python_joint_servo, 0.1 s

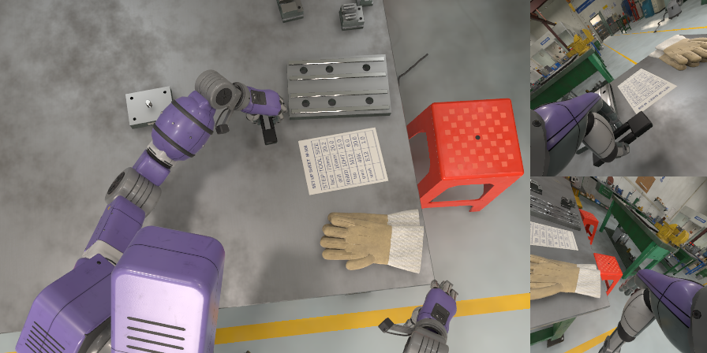R joints 41 40 1 119 35 -87 18, 499 -309 135, 0 0 -100, 100 0 0, 96, tips 15 -12 123, 21 106 124, 4 106 125, -13 107 122. L joints 73 28 -16 67 57 -74 -42, 640 247 86, 2 -2 -100, -72 69 -2, 26, tips 16 -26 124, 20 -67 126, 4 -67 125, -13 -66 122. Torso joints 363. Camera 280 -61 1371, 18 16 -97, 62 -78 -2
right.servo_j([0.718, 0.699, 0.015, 2.076, 0.620, -1.512, 0.308])
right.gripper.move(0.096)
right.move_thumb(0.015, -0.012, 0.123)
right.move_index(0.021, 0.106, 0.124)
right.move_middle(0.004, 0.106, 0.125)
right.move_ring(-0.013, 0.107, 0.122)
left.servo_j([1.270, 0.482, -0.281, 1.163, 1.000, -1.298, -0.726])
left.gripper.move(0.026)
left.move_thumb(0.016, -0.026, 0.124)
left.move_index(0.020, -0.067, 0.126)
left.move_middle(0.004, -0.067, 0.125)
left.move_ring(-0.013, -0.066, 0.122)
torso.move(0.363)

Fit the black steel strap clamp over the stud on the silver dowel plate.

right.servo_j([0.717, 0.699, 0.016, 2.077, 0.620, -1.512, 0.308])
left.servo_j([1.269, 0.485, -0.279, 1.169, 1.002, -1.303, -0.724])
left.gripper.move(0.011)
left.move_thumb(0.016, -0.059, 0.111)
left.move_index(0.020, -0.047, 0.119)
left.move_middle(0.004, -0.058, 0.122)
left.move_ring(-0.012, -0.061, 0.120)
